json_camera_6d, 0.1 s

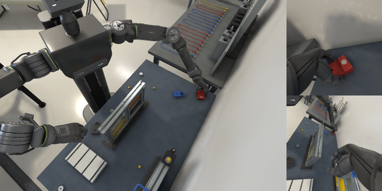R -250 150 569, -2 51 86, 90 -36 24, 21, tips 13 23 104, 20 56 105, 5 56 105, -8 34 56, -18 33 50. L 426 -11 1123, -5 75 66, -100 -8 2, 45, tips 13 -11 105, 20 -68 105, 5 -68 105, -8 -34 53, -18 -33 48. Base. Camera 965, 2 -51 -86
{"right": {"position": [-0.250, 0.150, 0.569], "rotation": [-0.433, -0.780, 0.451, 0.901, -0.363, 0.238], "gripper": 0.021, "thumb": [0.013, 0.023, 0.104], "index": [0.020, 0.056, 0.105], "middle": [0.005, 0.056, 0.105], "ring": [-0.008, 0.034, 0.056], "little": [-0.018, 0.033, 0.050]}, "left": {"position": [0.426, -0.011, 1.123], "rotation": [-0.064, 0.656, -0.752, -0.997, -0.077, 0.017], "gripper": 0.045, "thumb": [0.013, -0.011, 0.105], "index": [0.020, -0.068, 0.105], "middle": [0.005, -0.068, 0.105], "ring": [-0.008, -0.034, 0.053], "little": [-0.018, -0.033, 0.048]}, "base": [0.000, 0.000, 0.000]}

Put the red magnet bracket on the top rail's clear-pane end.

{"right": {"position": [-0.250, 0.150, 0.569], "rotation": [-0.434, -0.780, 0.451, 0.901, -0.363, 0.237], "gripper": 0.021, "thumb": [0.013, 0.022, 0.104], "index": [0.020, 0.056, 0.105], "middle": [0.004, 0.055, 0.105], "ring": [-0.008, 0.034, 0.056], "little": [-0.018, 0.033, 0.050]}, "left": {"position": [0.420, -0.016, 1.107], "rotation": [-0.071, 0.656, -0.752, -0.996, -0.085, 0.020], "gripper": 0.030, "thumb": [0.014, -0.022, 0.104], "index": [0.020, -0.061, 0.104], "middle": [0.005, -0.062, 0.103], "ring": [-0.008, -0.034, 0.051], "little": [-0.017, -0.034, 0.046]}, "base": [0.000, 0.000, 0.000]}
